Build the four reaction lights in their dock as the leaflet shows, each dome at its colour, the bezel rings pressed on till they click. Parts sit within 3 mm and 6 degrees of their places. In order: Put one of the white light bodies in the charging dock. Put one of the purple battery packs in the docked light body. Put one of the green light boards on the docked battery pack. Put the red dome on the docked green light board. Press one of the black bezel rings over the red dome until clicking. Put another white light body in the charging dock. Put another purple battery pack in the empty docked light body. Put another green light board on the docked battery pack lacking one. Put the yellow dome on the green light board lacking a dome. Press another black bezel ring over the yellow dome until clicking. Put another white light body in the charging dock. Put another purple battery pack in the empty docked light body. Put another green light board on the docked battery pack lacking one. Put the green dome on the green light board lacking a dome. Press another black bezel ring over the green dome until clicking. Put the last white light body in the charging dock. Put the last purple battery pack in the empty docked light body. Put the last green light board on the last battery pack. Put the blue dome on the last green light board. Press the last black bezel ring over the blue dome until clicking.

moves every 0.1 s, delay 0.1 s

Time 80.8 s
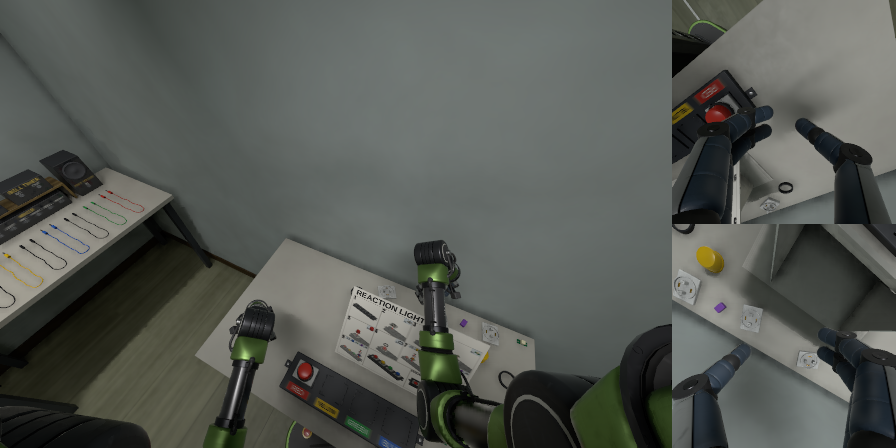C549 R583696343500599486402497479073t500454645i512545647m488545647e556656262 L443709320500600500454500589024t500521645i512480647m488479647e441655218

R545576503499519498500
R544577501499518498500
R539573502499516498500
R532568502500513498500
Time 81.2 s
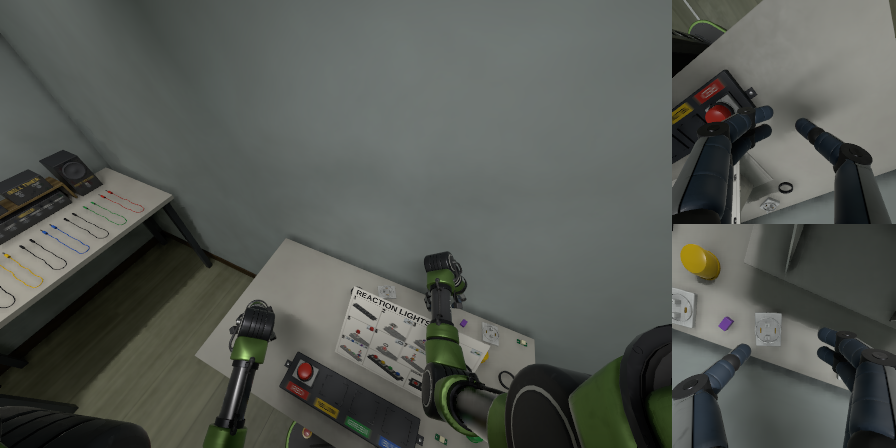C549 R598721345499599484400499500073t500454645i512545647m488545647e559654269 L443709320500600500454500589024t500521645i512480647m488479647e441655218

R521556502500509499500
R512543501
R505526501
R501513500
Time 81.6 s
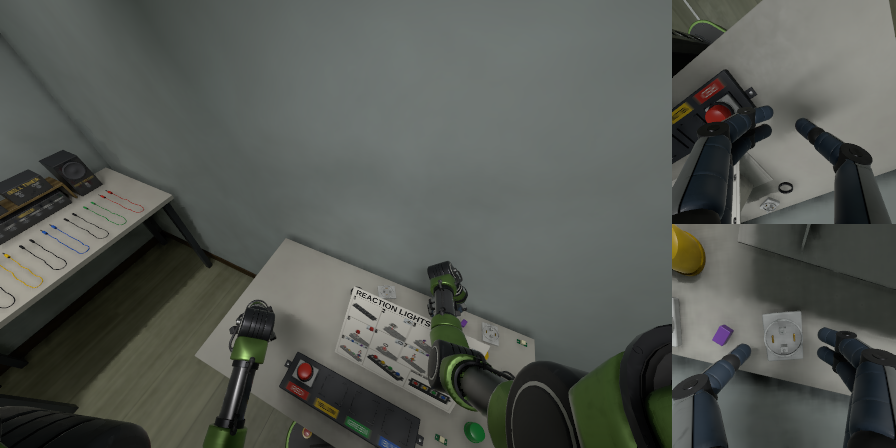C549 R605739346498599483401499510073t500454645i512545647m488545647e564651279 L442709320500600500454500589024t500521645i512480647m488479647e441655218

hold
hold
hold
hold
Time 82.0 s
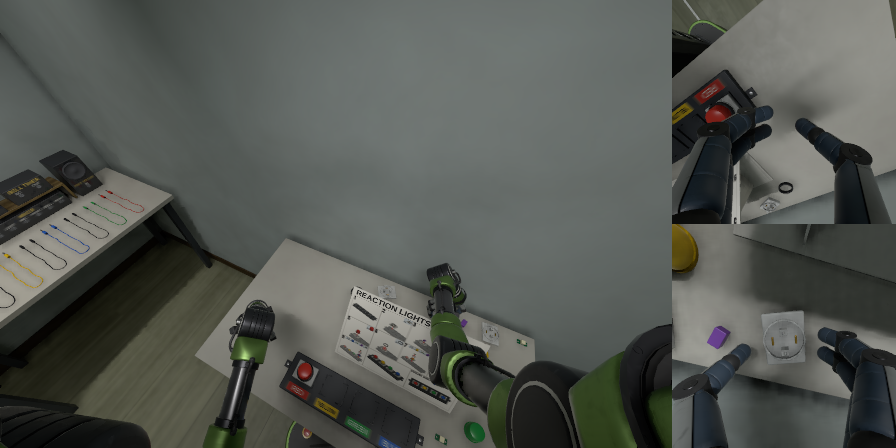C549 R605741346498599484401500510073t500454645i512545647m488545647e565650282 L443709320500600500454500589024t500521645i512480647m488479647e441655218

hold
R500511499
R501523499501501499500
R501527499
R501523499t500505500i500496500m500496500
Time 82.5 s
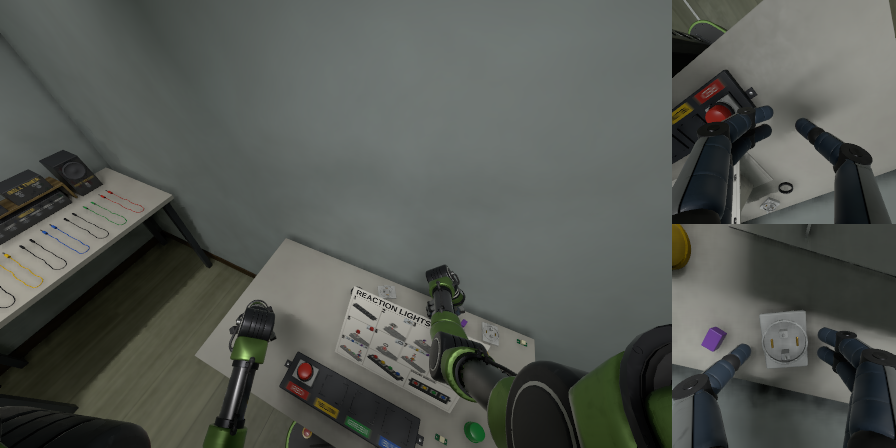C549 R605745346498599484401500511073t500454645i512545647m488545647e565649283 L443709320500600500454500589024t500521645i512480647m488479647e441655218

R500514500500500500500t500512500i500488500m500488500
Rt500507500i500493500m500493500
Rt500504500
Rt500509499i500493499m500490499
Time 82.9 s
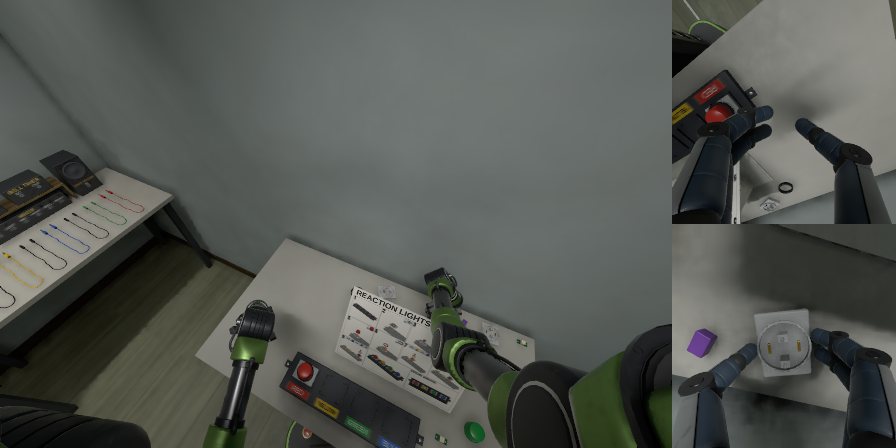C549 R605749347498599484401500511059t500463645i512537647m488540646e567647288 L443709320500600500454500589024t500521645i512480647m488479647e442655218

Rt500515497i500489498m500486498
R501500497t500515497i500488498m500485499
R502486496t500514497i500486498m500487499
R504468494i500485498m500487499
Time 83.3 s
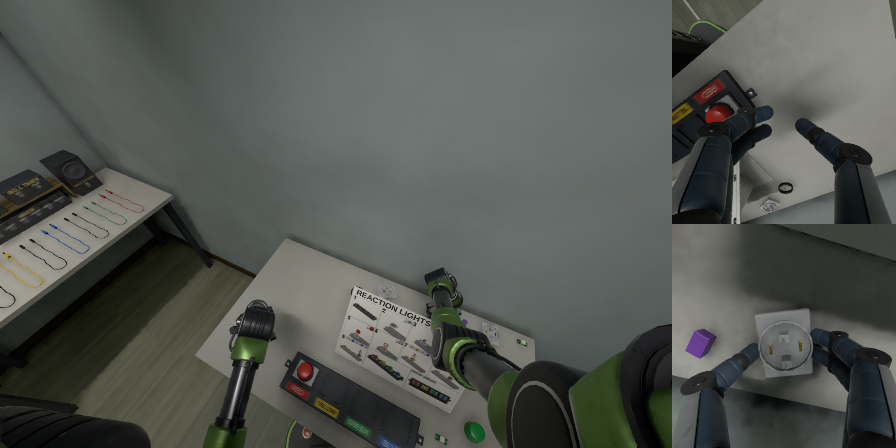C549 R605749346498599484401500511053t500466645i512536646m488537646e567646288 L443709320500600500454500589024t500521645i512480647m488479647e441655218

R512448491500499499500
R523438486500497500500i500486498
R538444478500495500500
R549457474500494500500
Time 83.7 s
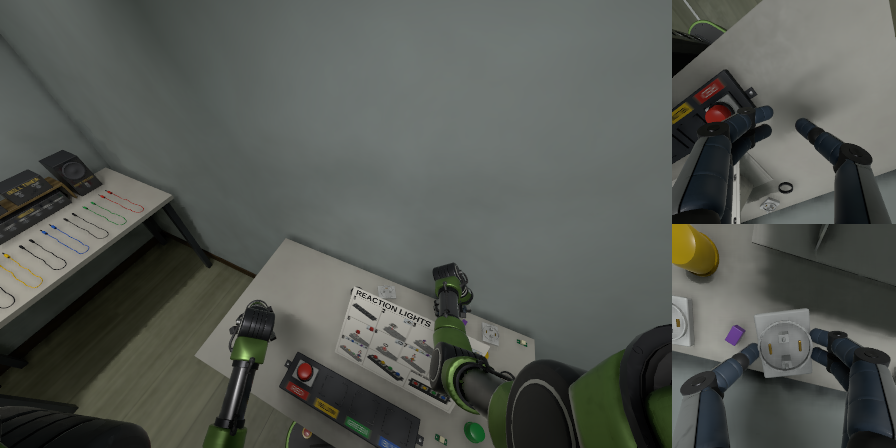C549 R610734344499599484400500509053t500466645i512536647m488536646e565651278 L443709320500600500454500589024t500521645i512480647m488479647e441655218

R549473474500494500500
R541485479500495500500
R527492486499496499500
hold
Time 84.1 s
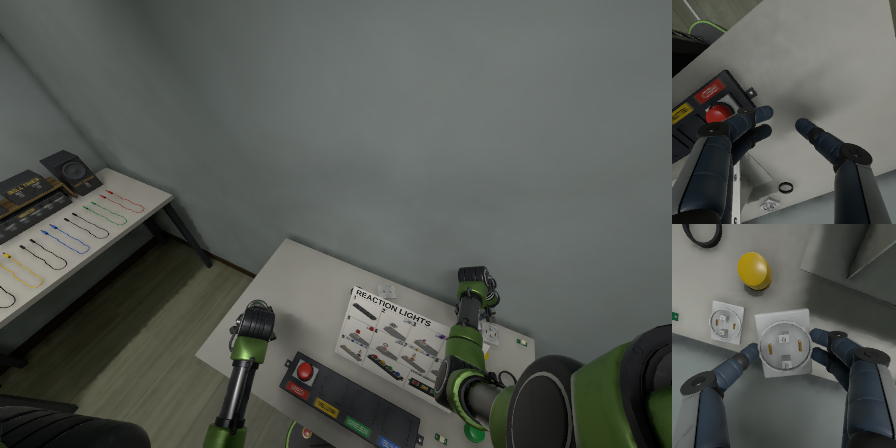C549 R625726337499599485400499503053t500466645i512536647m488536646e567653271 L442709320500600500454500589024t500521645i512480647m488479647e441655218

hold
hold
hold
hold
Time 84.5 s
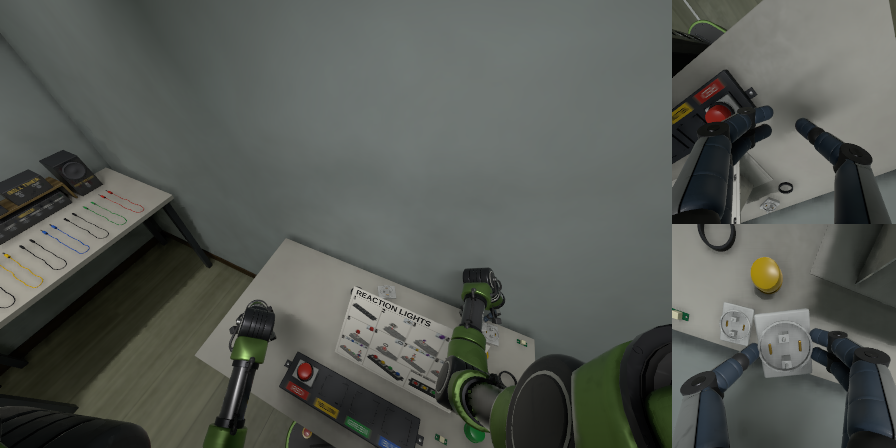C549 R627725335500599484400500501053t500466645i512536647m488536646e568653271 L443709320500600500454500589024t500521645i512480647m488479647e441655218

hold
hold
R499499499
R498499499
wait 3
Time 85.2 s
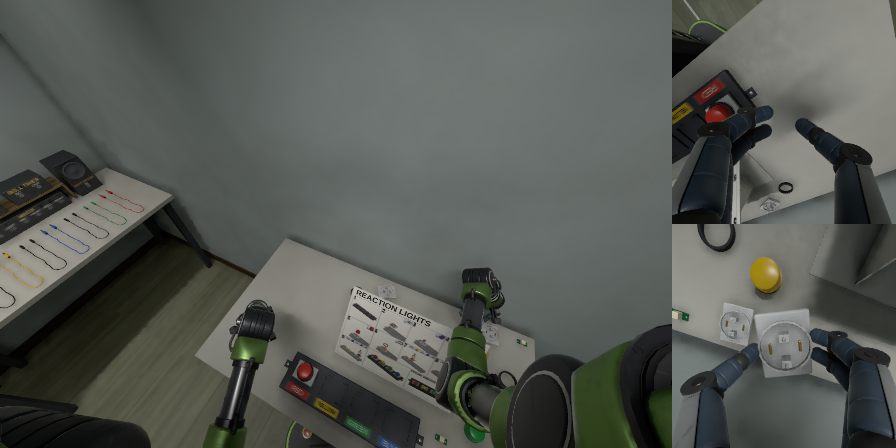C549 R627725335500599484400501501053t500466645i512536647m488536646e567653271 L443709320500600500454500589024t500521645i512480647m488479647e441655218

hold
B494504494
B481509484
B467515473
B457520464
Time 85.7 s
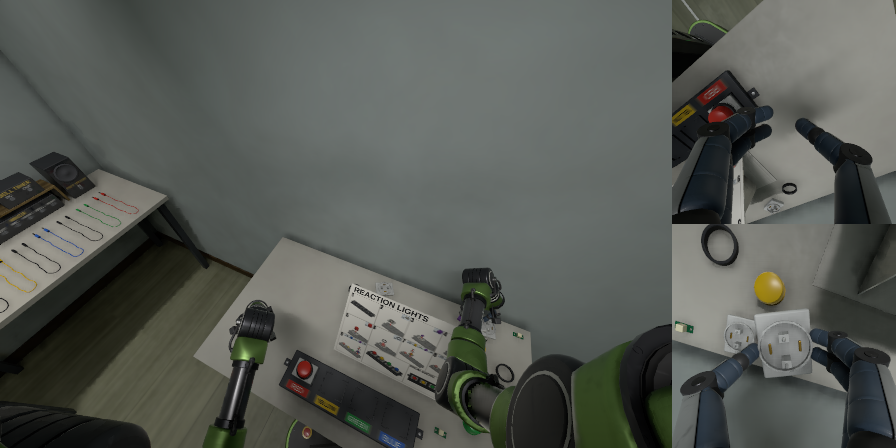C549 R626726333500599483400500501053t500466645i512536647m488536646e566653269 L442709318500600499454500589024t500521645i512480647m488479647e441654215

B451524458
R498497495501500500500 B447526456
B448525457
B454522461
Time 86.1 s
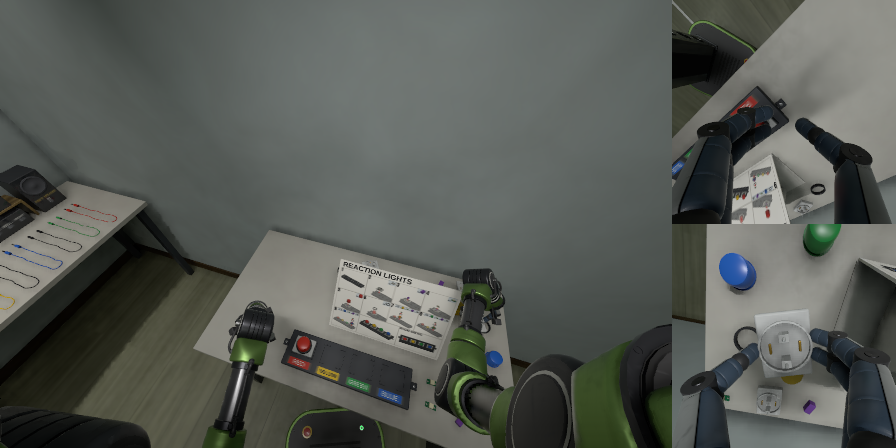C549 R626725336500599484400500501053t500466645i512536647m488536646e567653276 L442709320500600500454499589024t500521645i512480647m488479647e442655221

B464518468
B475513477
B487506488
hold
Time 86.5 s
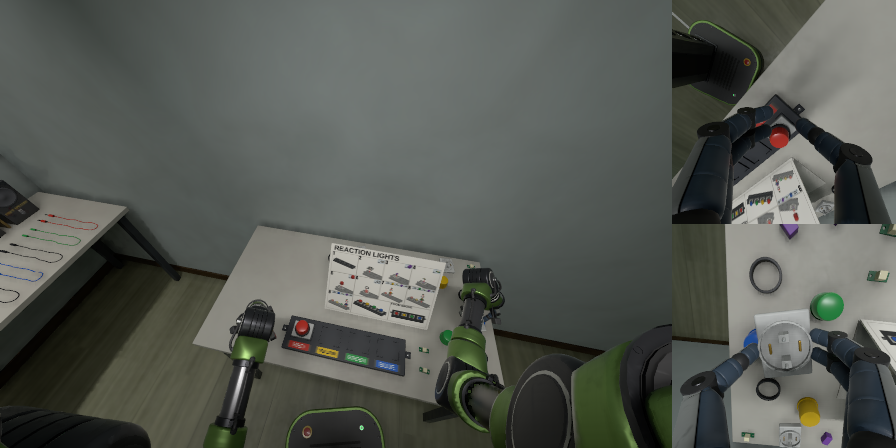C549 R627725337500599485400500501053t500466645i512536647m488536646e568653273 L443709321500600500454499589024t500521645i512480647m488479647e442655221

hold
hold
hold
hold
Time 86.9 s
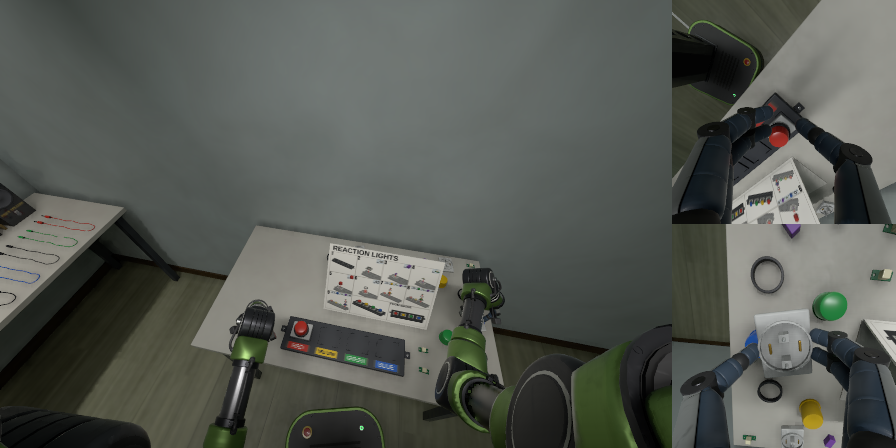C549 R626726335500599484400500501053t500466645i512536647m488536646e567653269 L442709320500600500454500589024t500521645i512480647m488479647e441655217

hold
hold
hold
R500500501
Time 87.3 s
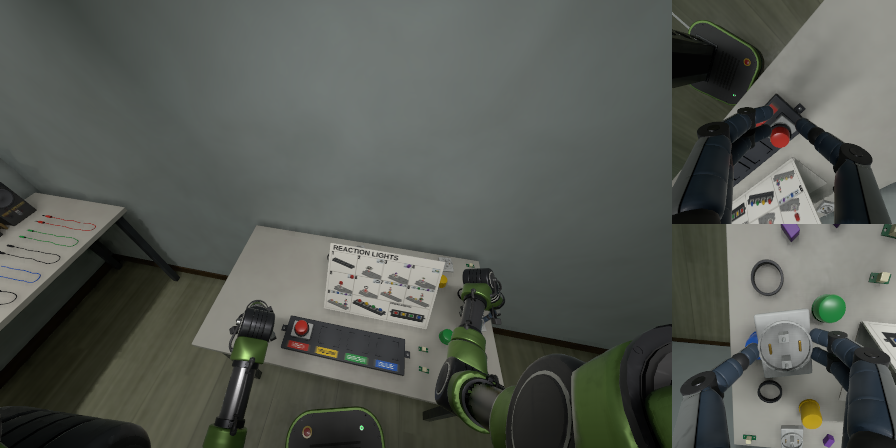C549 R627725335500599484400500501053t500466645i512536647m488536646e567653271 L443709320500600500454500589024t500521645i512480647m488479647e441655219

hold
hold
hold
hold
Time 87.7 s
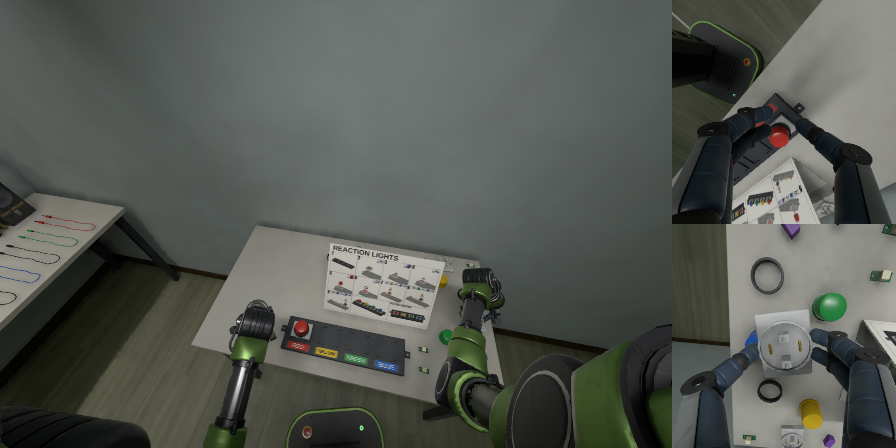C549 R627725335500599484400500501053t500466645i512536647m488536646e567653270 L442709320500600500454500589024t500521645i512480647m488479647e441655218

R484499498500496500500
R468500498500491500500
R445500497500484500500
R430500495500479500500
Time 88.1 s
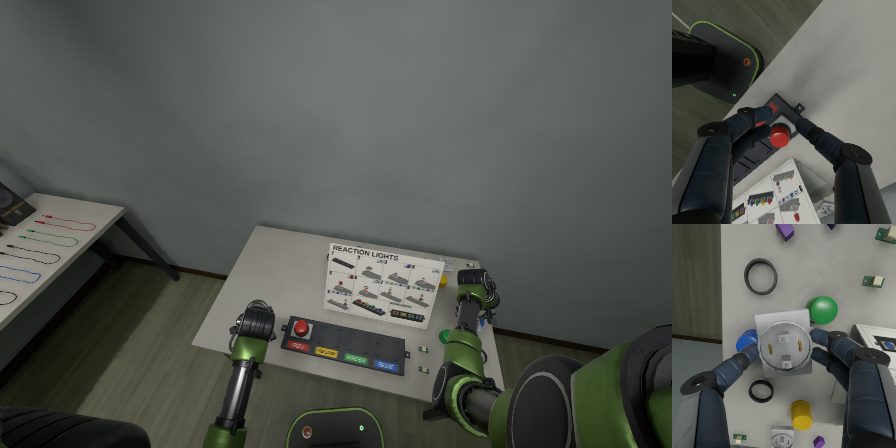C549 R623725335501599484400500498052t500466645i512536647m488536646e565654269 L442709320500600500454500589024t500521645i512480647m488479647e441655218

R418499494500476500500
R413499493500474501500
R411499493500474501500
R411499492499474501500
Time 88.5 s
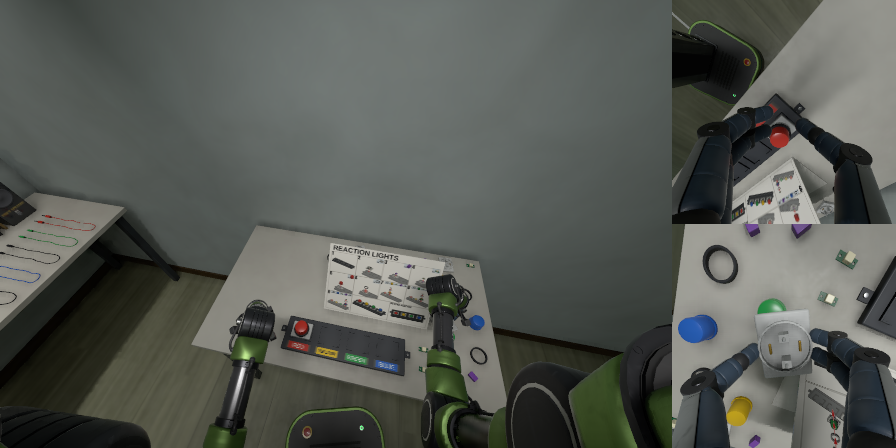C549 R599725334505599484404501473052t500466645i512536647m488536646e556657256 L443709320500600500454500589024t500521645i512480647m488479647e441655218

R411500492499474501500
R410500491499474502500
R410500492499473502500
R409499492499473502500
